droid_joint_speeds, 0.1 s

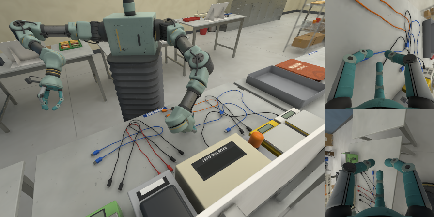R joints -64 110 45 135 47 -67 -73, 503 -335 223, 74 0 -67, -67 0 -74, 27, tips 0 -21 146, 19 11 147, -18 11 147. L joints 80 30 -119 64 150 -129 52, 419 348 55, -66 33 -67, -60 31 74, 30, tips 0 21 147, 21 -14 148, -19 -13 147. Torso joints 435. Base. Camera 1042 270 670, -77 -9 -63, -8 100 -4

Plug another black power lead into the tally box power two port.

[0.00, 0.00, 0.00, 0.00, 0.00, 0.00, 0.00, 0.81, 0.000, 0.000, 0.000, 0.000, 0.000, 0.000, 0.000, 0.000, 0.000, 0.12, 0.34, 0.04, 0.97, -0.74, -0.08, -0.23, 0.81, 0.000, 0.000, 0.000, 0.000, 0.000, 0.000, 0.000, 0.000, 0.000, 0.000, 0.000, 0.000, 0.00]
